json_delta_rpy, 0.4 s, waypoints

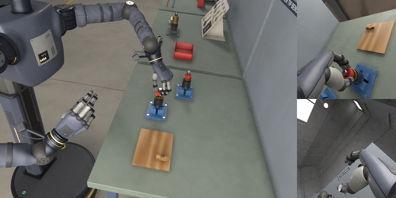R 428 -204 304, 10 95 30, 68 -28 67, 62, tips 15 8 124, 23 85 125, 6 85 125, -10 40 66, -22 39 59. L 586 165 134, -1 1 -100, -88 47 1, 25, tips 17 -27 124, 24 -66 125, 6 -69 125, -10 -40 58, -21 -40 52. Base. Camera 774 -728 797, -20 76 -62, 94 32 8

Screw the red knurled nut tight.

{"right": {"position": {"x": 0.4, "y": 0.5, "z": 0.0}, "thumb": {"thumb_x": 0.0, "thumb_y": -0.2, "thumb_z": 0.0}, "index": {"index_x": 0.0, "index_y": 0.2, "index_z": 0.0}, "middle": {"middle_x": 0.0, "middle_y": 0.7, "middle_z": 0.0}, "ring": {"ring_x": 0.0, "ring_y": -0.1, "ring_z": 0.0}, "little": {"little_x": 0.2, "little_y": 0.0, "little_z": 0.0}}, "left": {"position": {"x": -0.3, "y": 1.0, "z": -0.5}, "rotation": {"roll": -0.5, "pitch": -0.2, "yaw": -34.3}, "grip": 0.11, "thumb": {"thumb_x": -1.0, "thumb_y": -15.0, "thumb_z": -4.0}, "index": {"index_x": -1.1, "index_y": 6.5, "index_z": -1.5}, "middle": {"middle_x": -0.1, "middle_y": 8.6, "middle_z": -2.5}, "ring": {"ring_x": -0.2, "ring_y": -1.3, "ring_z": -1.4}, "little": {"little_x": 0.2, "little_y": -0.4, "little_z": -0.6}}}
